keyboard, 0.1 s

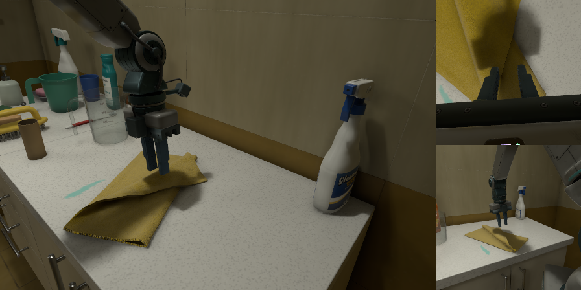R -112 298 495, 10 99 -9, 78 -14 -62, 28. Camera 372, 2 44 90, 100 -4 0

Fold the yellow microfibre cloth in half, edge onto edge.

> d19 f1 w13 i1 e4 j1
